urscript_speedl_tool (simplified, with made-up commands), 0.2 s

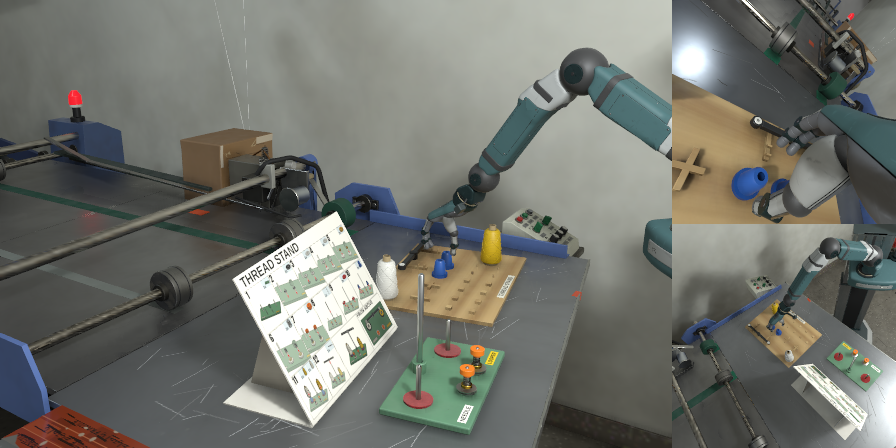R 263 667 1758, 0 100 0, -70 0 71, 63, tips 15 8 125, 24 86 126, 6 86 125. Base. Camera 757, -1 32 95, 100 2 0

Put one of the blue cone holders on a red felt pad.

speedl(in_tool([0.001, 0.002, 0.075, 0.00, 0.00, 0.00]), a=5)
rq_move(126)
set_thumb([-0.002, 0.047, 0.000])
set_index([0.000, -0.047, 0.000])
set_middle([0.000, -0.028, 0.000])
set_base([0.000, 0.000, 0.00])
